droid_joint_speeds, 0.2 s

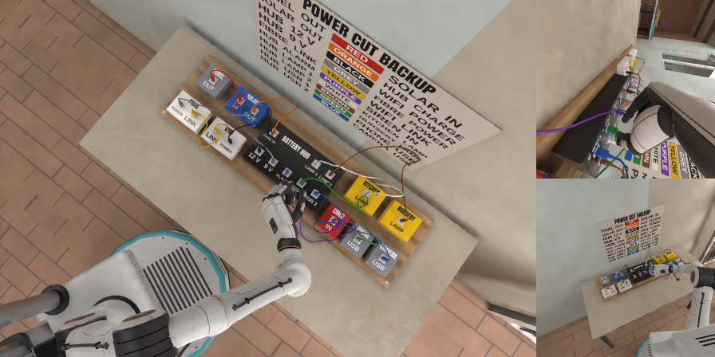R joints 14 37 102 -76 -75 -4, 734 73 123, 80 32 -50, -37 93 0, 12, tips 22 43 176, 22 90 178, 9 62 106, -14 58 94, -30 55 85. Torso joints 487. Base. Camera 592 -3 1277, 7 13 -99, 86 -51 0

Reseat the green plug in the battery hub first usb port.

[-0.01, 0.06, -0.05, 0.01, 0.01, -0.02, 0.91, 0.000, 0.000, 0.000, 0.000, 0.000, 0.000, 0.000, 0.000, 0.000, 0.000, 0.000, 0.000, 0.000, 0.000, 0.000, 0.000, 0.000, 0.000, 0.00]
